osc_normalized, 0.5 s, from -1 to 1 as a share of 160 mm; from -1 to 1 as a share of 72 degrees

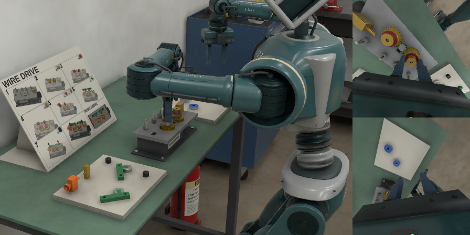R 387 -332 186, 0 0 -100, -77 -64 0, 45. L 418 15 100, 1 0 -100, -55 84 0, 32. Base. Camera -234 1415 791, 37 -83 -41, -91 -42 3

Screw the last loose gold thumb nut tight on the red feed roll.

[0.000, 0.000, 0.000, 0.000, 0.000, 0.000, 0.19, 0.000, 0.000, 0.000, -0.007, 0.000, 0.570, 0.43, 0.000, 0.000, 0.000]
